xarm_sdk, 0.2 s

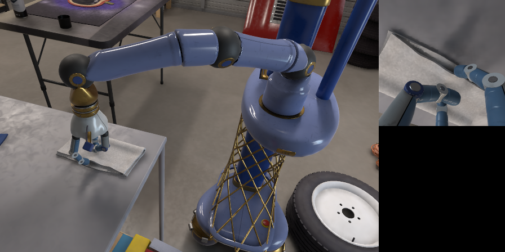R 487 -481 980, 1 0 -100, 2 -100 0, 35, tips 0 18 120, 25 15 147, -25 15 147. Camera 914 -133 1535, -74 -17 -65, -28 96 7
arm.set_servo_cartesian([486.9, -481.1, 980.0, -180.0, -0.8, 0.9])
arm.set_gripper_position(209)
arm.move_thumb(0.0, 18.2, 119.6)
arm.move_index(25.2, 14.5, 147.3)
arm.move_middle(-25.1, 14.6, 147.1)

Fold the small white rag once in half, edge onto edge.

arm.set_servo_cartesian([489.6, -479.6, 1005.6, -180.0, -4.9, 0.9])
arm.set_gripper_position(320)
arm.move_thumb(0.0, -34.5, 146.1)
arm.move_index(33.1, 19.2, 146.7)
arm.move_middle(-33.0, 19.2, 146.5)
